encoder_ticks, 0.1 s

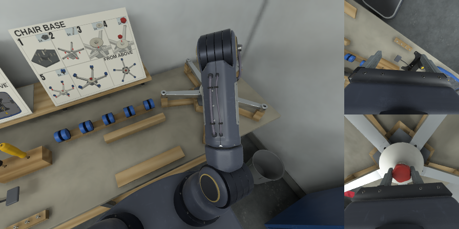R joints 1 47 -54 73 24 62 93, 490 -492 898, 0 0 -100, 61 -79 0, 47. L joints -21 -26 -36 110 -35 87 16, 228 423 1083, 0 0 -100, -48 88 0, 110. Torso joints 505. Base. Camera 38 -31 1508, 51 -24 -82, -43 -90 0
2063,2583,1437,2881,2323,2751,3108,47,1808,1749,1635,3300,1653,3037,2234,110,505,0,0,2048

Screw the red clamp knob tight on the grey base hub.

2062,2582,1435,2883,2319,2751,3105,62,1808,1749,1635,3300,1653,3037,2234,110,505,0,0,2048
